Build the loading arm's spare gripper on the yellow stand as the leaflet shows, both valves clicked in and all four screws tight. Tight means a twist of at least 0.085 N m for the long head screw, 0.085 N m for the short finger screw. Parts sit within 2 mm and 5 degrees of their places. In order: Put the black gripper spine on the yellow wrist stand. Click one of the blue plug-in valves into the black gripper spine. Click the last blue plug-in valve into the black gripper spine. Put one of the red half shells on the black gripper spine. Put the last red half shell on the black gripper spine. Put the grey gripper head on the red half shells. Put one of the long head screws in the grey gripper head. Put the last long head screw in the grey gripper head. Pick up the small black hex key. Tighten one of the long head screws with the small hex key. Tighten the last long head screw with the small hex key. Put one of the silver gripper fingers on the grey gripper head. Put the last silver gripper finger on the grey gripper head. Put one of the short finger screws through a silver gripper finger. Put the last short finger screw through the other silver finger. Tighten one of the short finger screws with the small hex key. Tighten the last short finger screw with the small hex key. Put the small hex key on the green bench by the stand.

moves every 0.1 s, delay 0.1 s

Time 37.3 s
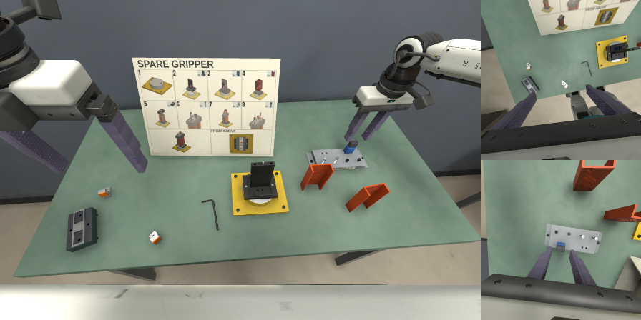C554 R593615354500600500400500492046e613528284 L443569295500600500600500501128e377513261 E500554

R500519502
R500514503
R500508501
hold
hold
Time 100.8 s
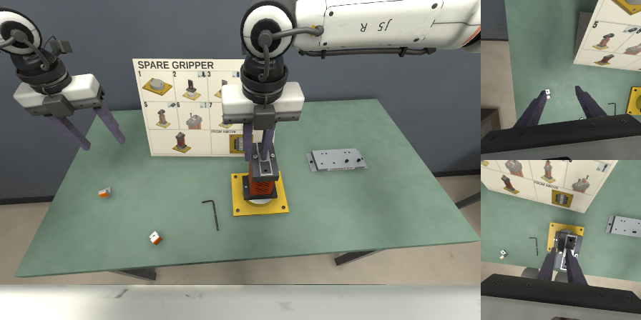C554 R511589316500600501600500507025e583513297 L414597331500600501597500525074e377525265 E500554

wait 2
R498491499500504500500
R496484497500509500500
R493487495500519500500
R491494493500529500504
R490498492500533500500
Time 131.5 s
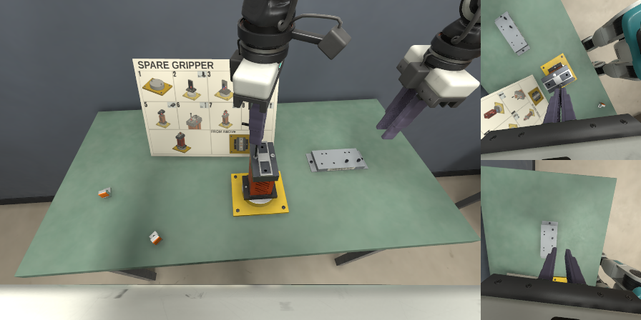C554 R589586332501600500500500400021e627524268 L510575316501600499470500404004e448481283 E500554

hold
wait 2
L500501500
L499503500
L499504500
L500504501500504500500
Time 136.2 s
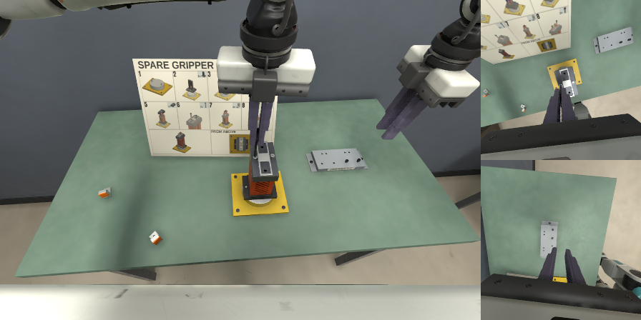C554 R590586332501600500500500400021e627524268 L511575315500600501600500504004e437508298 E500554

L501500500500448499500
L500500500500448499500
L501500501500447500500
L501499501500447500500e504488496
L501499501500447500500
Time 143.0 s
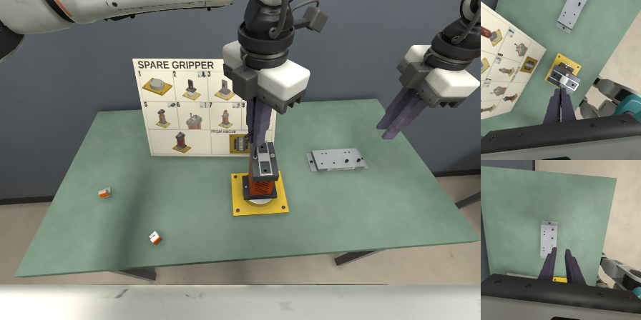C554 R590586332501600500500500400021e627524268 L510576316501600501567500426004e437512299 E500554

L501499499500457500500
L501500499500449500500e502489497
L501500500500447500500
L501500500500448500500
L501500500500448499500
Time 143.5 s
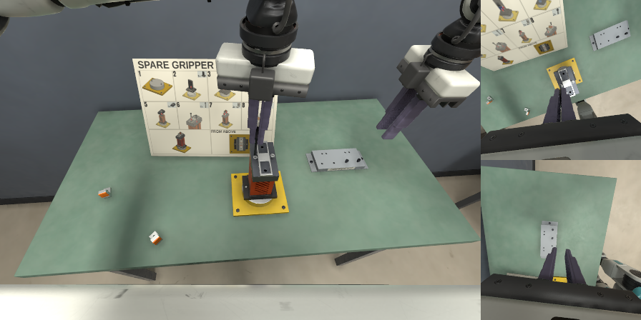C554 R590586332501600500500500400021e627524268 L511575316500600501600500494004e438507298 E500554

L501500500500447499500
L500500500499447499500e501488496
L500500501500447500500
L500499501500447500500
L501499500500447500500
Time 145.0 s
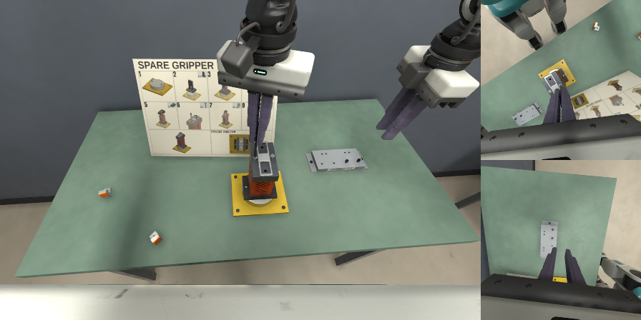C554 R590586332501600500500500400021e627524268 L510575317500600500402500521004e442491291 E500554

L500499499500447500500
L499500499500447500500
L499500500500448500500
L500500500500448500500
L500499499500451500500
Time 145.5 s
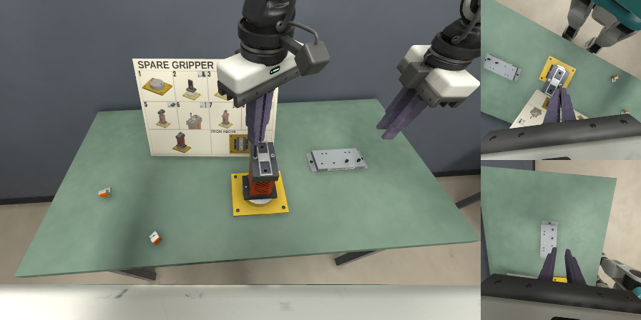C554 R590586332501600500500500400021e627524268 L510575316500600500429500429004e446483286 E500554

L500499499500469500500
L500500500
hold
L500500501500500500500
hold
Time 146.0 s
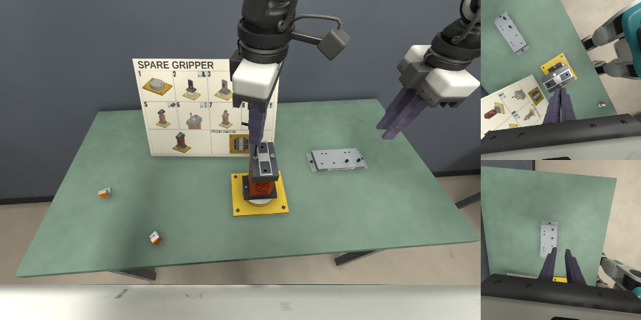C554 R590586332501600500500500400021e627524268 L510575316500600500469500405004e448480283 E500554

hold
hold
L500502499
L501503499
L501504499
L500504500500504500500
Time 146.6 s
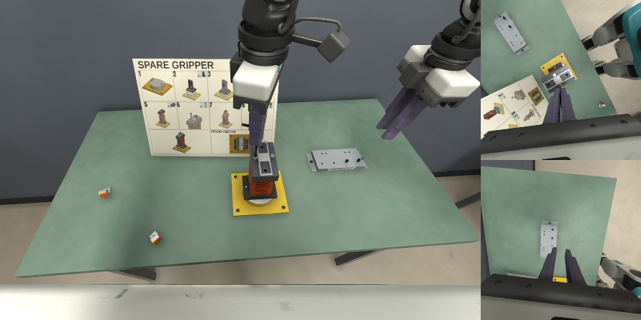C554 R590586332501600500500500400021e627524268 L510576316500600500469500405004e448480283 E500554

L500503500500521500500e497504504
L501502501500540500500
L501501501500548500500
L500501501500550499500
L500501501500550499500
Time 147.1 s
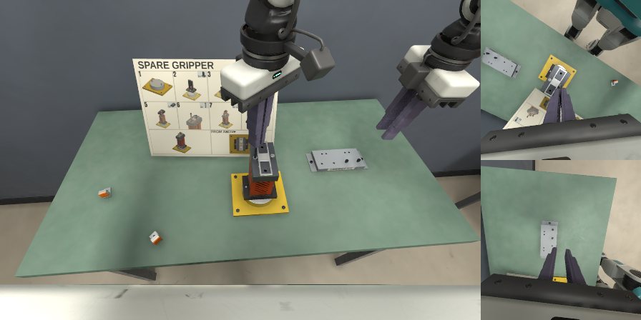C554 R590586332501600500500500400021e627524268 L510577316499600500421499438004e447484286 E500554

L501501501500550499500
L501501500500550500500
L501501500500550500500
L501501500499550500500e495511506
L501501500499550500500
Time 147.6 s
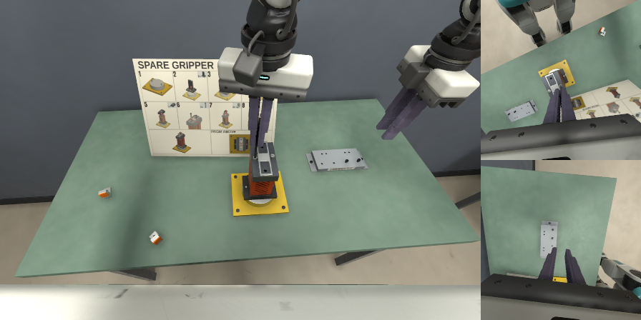C554 R590586332501600500500500400021e627524268 L511577316499600500404499528004e442492291 E500554

L501501500500550500500
L500501500500550499500
L500501500500550499500
L500501499500550500500
L500501499500550500500
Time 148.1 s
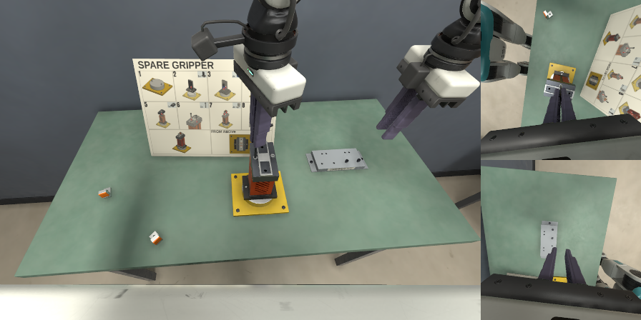C554 R590586332501600500500500400021e627524268 L511577316500600500466500594004e440498294 E500554

L500501500500550500500e498508503
Re500496499 L500501499500550500500
L500500499500550500500
L499500499500551500500
L499500500500550500500
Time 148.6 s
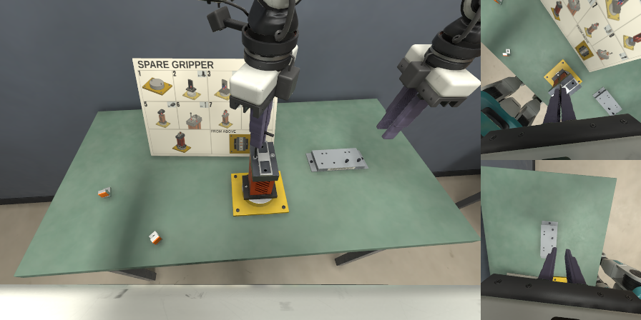C554 R590586332501600500500500400021e627522268 L511576316500600501557499582004e439503296 E500554

L499500500500550501500
L500500500500548501500
L500500500500540500500e499502501
L500500500500530500500
L500500500500526500500
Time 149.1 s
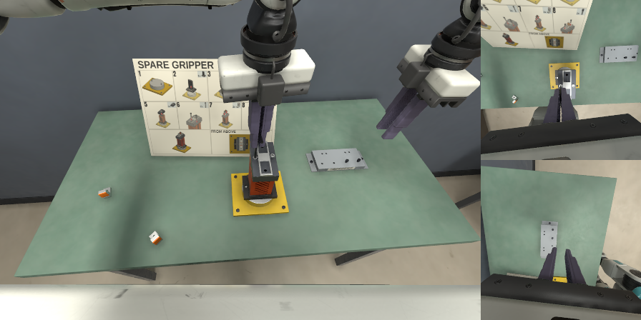C554 R590586332501600500500500400021e627523268 L511577315500600500599500512004e438508298 E500554

L500500500500525500500
L500500500500525500500
L500500500500525500500
L500500500500525500500
L499501501500525500500
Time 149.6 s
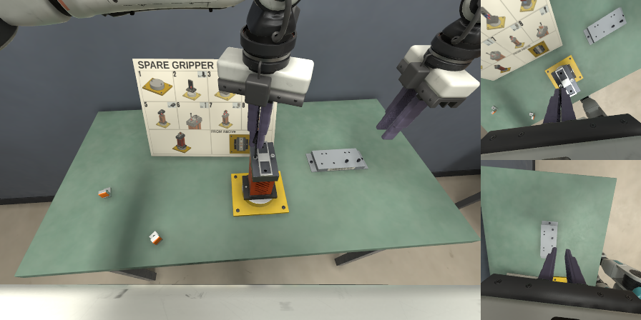C554 R590586332501600500500500400021e627522268 L511577315500600500594500465004e437510299 E500554

L499501501500524499500
L500501500500524499500
L500500500501525500500
L500500500501524500500
L500500500500514500500
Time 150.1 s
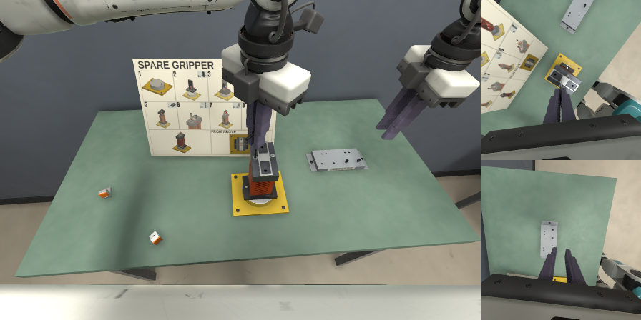C554 R590586332501600500500500400021e627522268 L510577315501600501568500427004e437512299 E500554

hold
L500500500500501500500
hold
hold
L501498500500496500500
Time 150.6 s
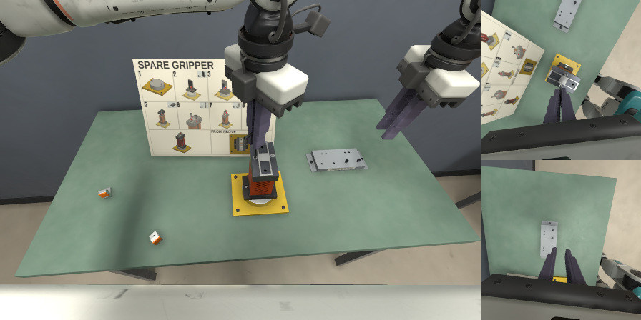C554 R590586332501600500500500400021e627522268 L510577315501600500561500421004e436513299 E500554

L501496500500493500500
L501495500500491500500
L500496500500487500500
L500498500500472500500
L501500500500456500500e501490497
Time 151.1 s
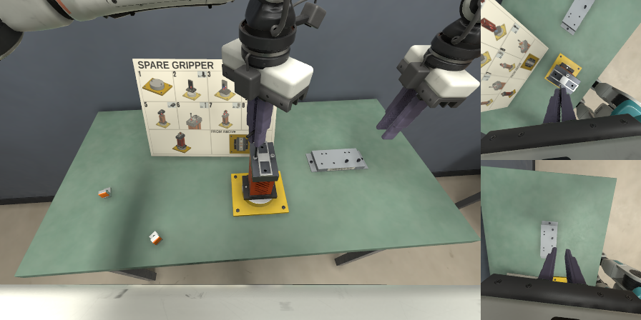C554 R590586332501600500500500400021e627522268 L511575315501600500576500435004e437511299 E500554

L501500499500449500500
L501500500500448500500
L501500500500447500500
L502500501500447499500
L502500500500447499500
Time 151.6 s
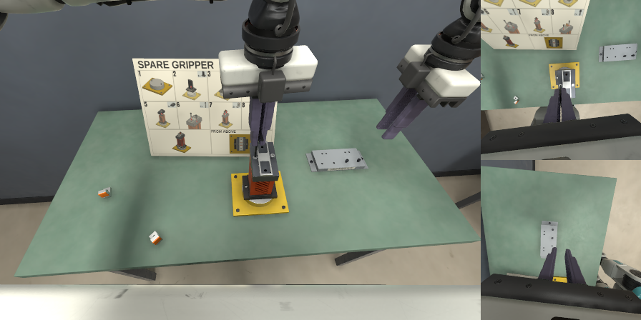C554 R590586332501600500500500400021e627522268 L511575315500600501597500525004e438507298 E500554

L501500500500447500500e503488496
L501499501500448500500
L501499501500448500500
L500500501500447500500
L499500501500447500500
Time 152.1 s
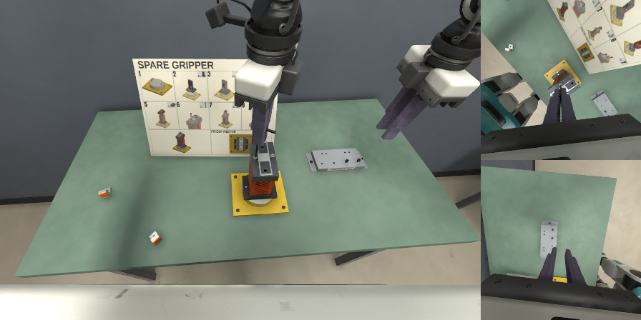C554 R590586332501600500500500400021e627522268 L512575316499600500532500595004e440502296 E500554

L500500501500447499500
L500500501500447499500e503486494
L500500501500447500500
L500500500500448500500
L499501500500448500500
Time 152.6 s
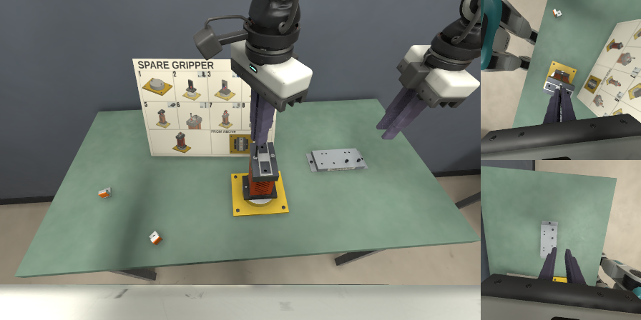C554 R590586332501600500500500400021e627522268 L512575317500600500437500578004e441496293 E500554

L498500500500447500500
L498500500500447500500
L499500500500447500500
L499500500500447500500e507485490
L498500500500448500500
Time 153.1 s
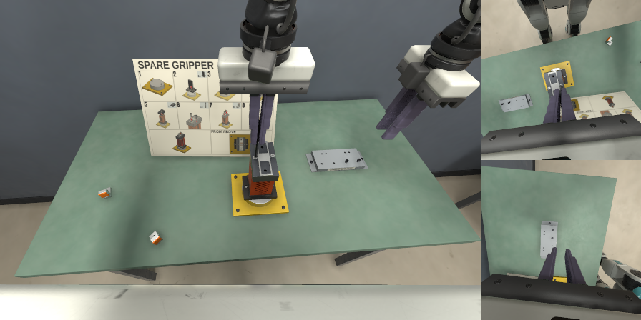C554 R590586332501600500500500400021e627522268 L511576316500600499401500490004e443490290 E500554

L499500500500448500500
L499500500500447500500
L499500500500447500500
L499500499499451500500
L500499499499470500500
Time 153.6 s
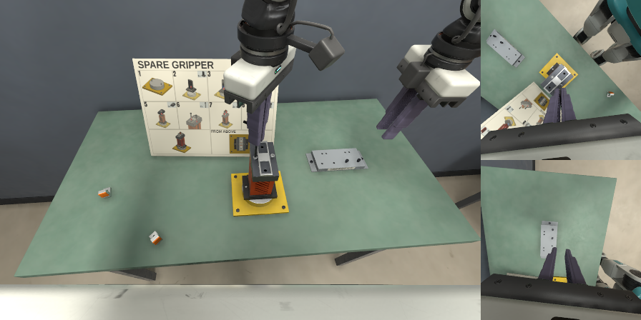C554 R590586332501600500500500400021e627522268 L510576316501600500454500411004e447482284 E500554

L500499500500489500500
hold
hold
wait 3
L500502500
L500503499
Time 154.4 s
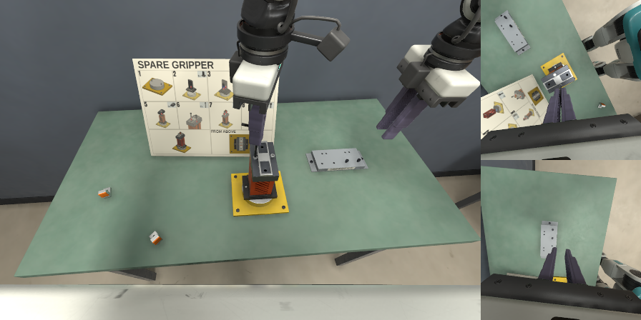C554 R590586332501600500501500400021e627522268 L510575316501600500471500404004e449480282 E500554

L500504499
L500504500500502500500
L500503500500508500500
L500501500500515500500
L500501500500519500500
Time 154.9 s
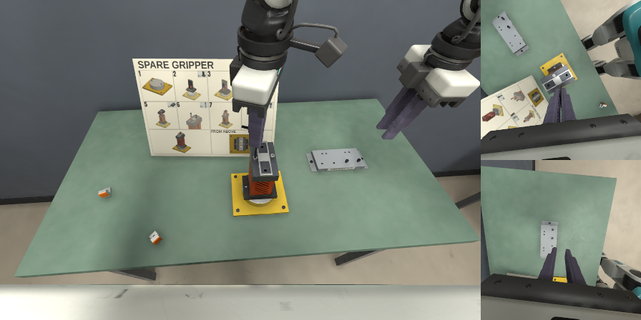C554 R590586332501600500500500400021e627522268 L510577316501600500466500406004e448481283 E500554

L501501501500520500500
L501500501500520500500
L501500501500519500500
L500500500500499500500
hold
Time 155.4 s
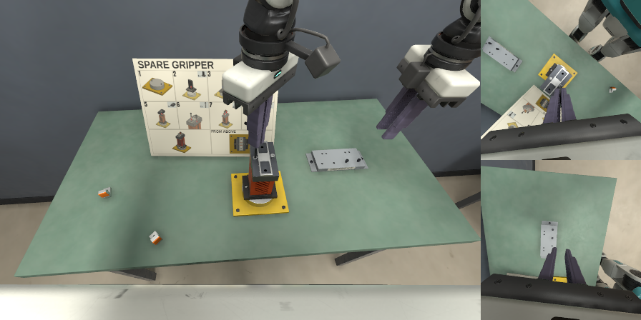C554 R590586332501600500500500400021e627522268 L510577316500600500435500424004e447483286 E500554

hold
hold
hold
L500500500500507500500
L500500500500514500500
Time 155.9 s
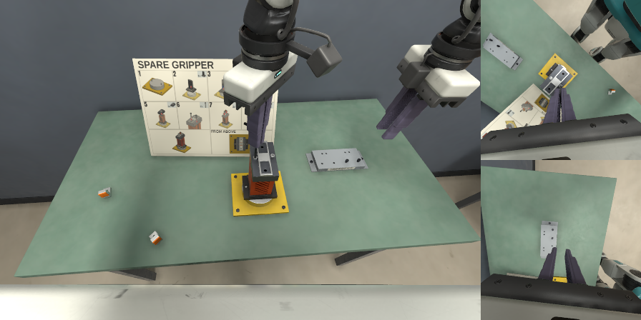C554 R590586332501600500500500400021e627522268 L510577316500600500440500420004e447483285 E500554

L500500500500517500500
L500500500500517500500
L500500500500511500500
hold
hold
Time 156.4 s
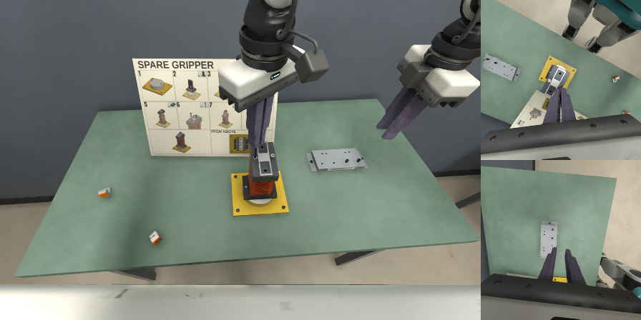C554 R590586332501600500500500400021e627522268 L510577316500600500422500437004e446485287 E500554

L500501500500494500500
L500501499500488500500
L500500499500490500500
L500499499500494500500
L501497500500496500500
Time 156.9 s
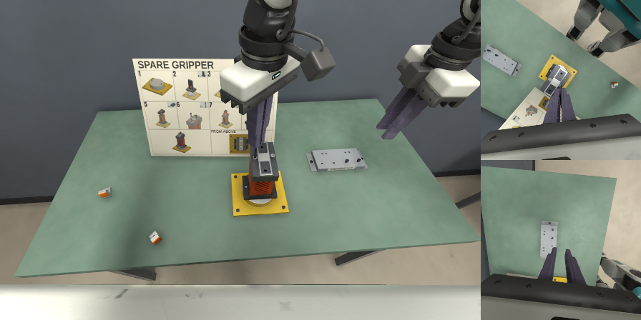C554 R590586332501600500500500400021e627522268 L510577316500600500431500428004e446484286 E500554

L501496500499497500500
L501496500499498500500
L500497501500499500500
hold
hold
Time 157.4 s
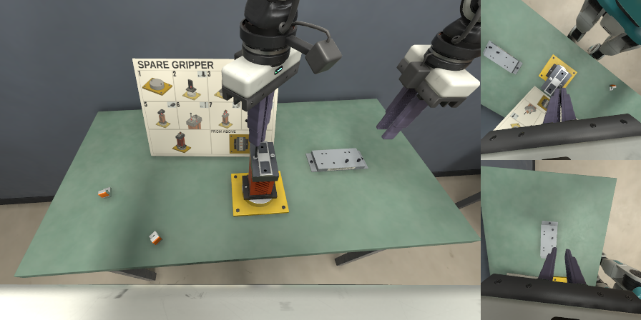C554 R590586332501600500500500400021e627522268 L510575316500600499434500425004e446483285 E500554

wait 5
L505494499500496500500
L511490499500492500500
L518493501500488500500
L522499503500486500500
L518504502500487500500
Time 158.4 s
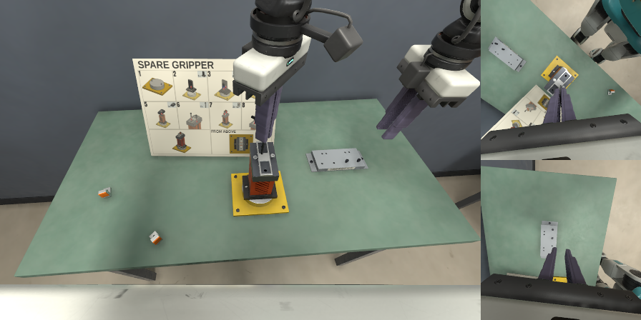C554 R590586332501600500500500400021e627522268 L515572316500600500443500418004e451483285 E500554

L511506502500491500500
L504504501500495499500
hold
L500500500501500500500
hold
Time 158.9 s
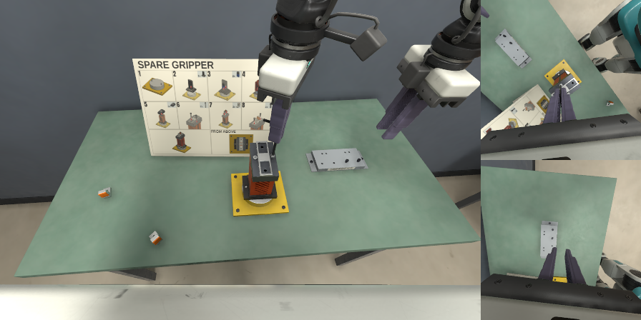C554 R590586332501600500501500400021e627522268 L520574317500600499455500411004e456484285 E500554

hold
hold
hold
L500501499
L500502499
L500503499
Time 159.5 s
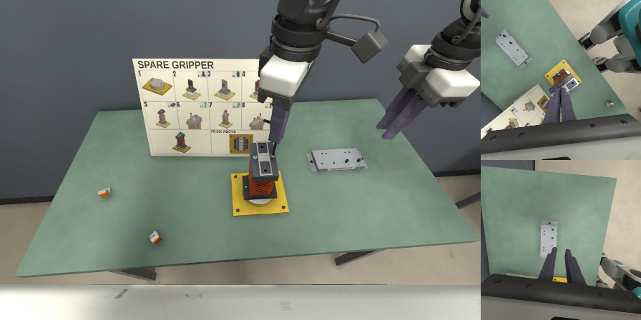C554 R590586332501600500500500400021e627522268 L520575316500600500455500411004e456484284 E500554

L499503500
L499503500
L500503500500504500500
L500501500500522500500
L501501501500542500500
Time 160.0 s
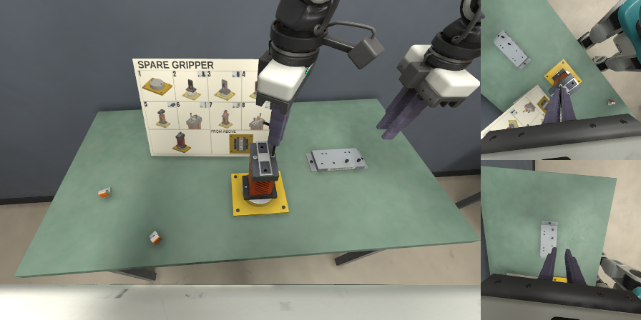C554 R590586332501600500500500400021e627522268 L520576316500600500449500414004e456484285 E500554

L501501501499551500500
L501501500499553500500
L501501500500553500500
L501501500500553499500e494510507
L501501500499553499500
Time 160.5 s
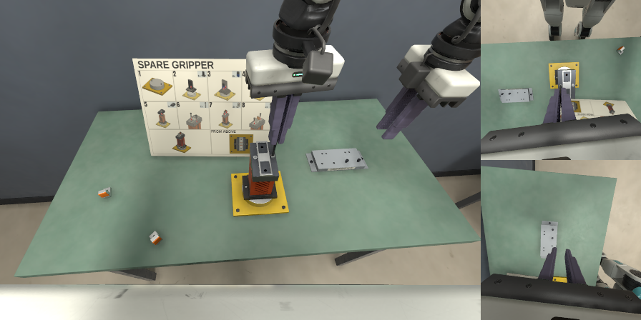C554 R590586332501600500500500400021e627522268 L520576317499600500400499492004e453491290 E500554

L501502500500553500500
L501502499500553500500
L500502499500553500500
L500502499499553500500
L500502499499552500500
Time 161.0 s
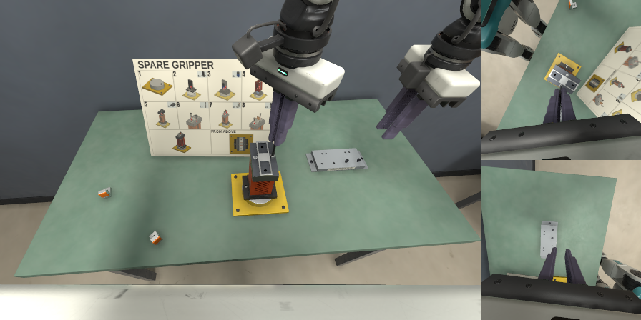C554 R590586332501600500500500400021e627522268 L521576317499600501439499580004e450497294 E500554

L500502499499552500500
L500502499499553500500e497509504
L500502499499553500500
L499502499500553500500
L499502499500553500500
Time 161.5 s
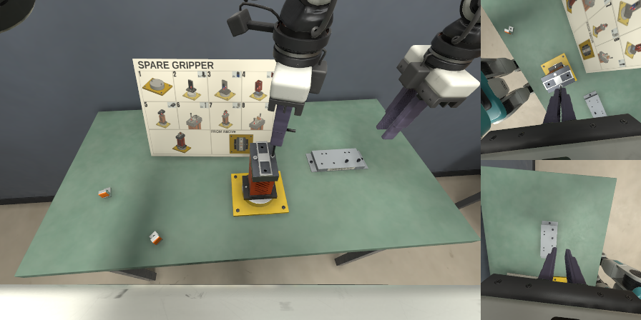C554 R590586332501600500500500400021e627522268 L521576317500600500533500594004e449503296 E500554

L499502499500553500500
L499502499499553500500
L499502500499553501500
L499502500500552501500
L499503500500552500500e499506502
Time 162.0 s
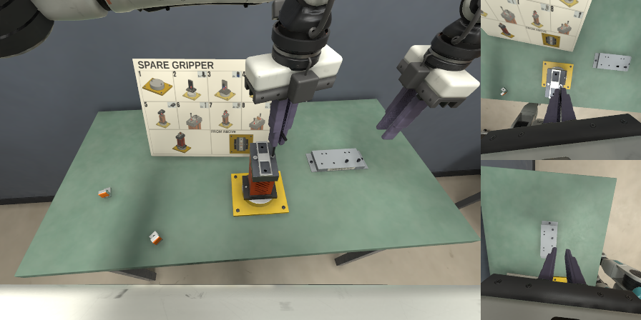C554 R590586332501600500500500400021e627522268 L521576316500600500597500523004e448508298 E500554

L498503501500553500500
L498503501500553500500
L499502501500553501500
L499502501500549501500
L499502501500531501500
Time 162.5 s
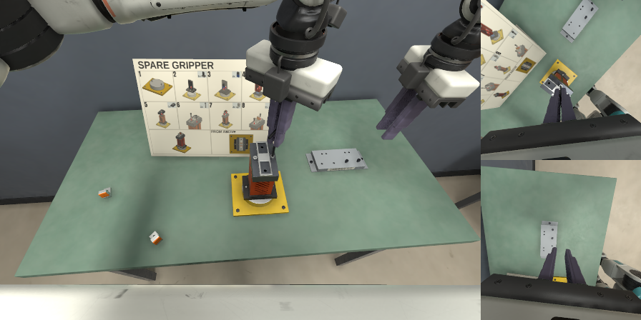C554 R590586332501600500500500400021e627522268 L520576316501600500573499431004e447512299 E500554

hold
hold
hold
L500500500500496500500
L500498500500493500500
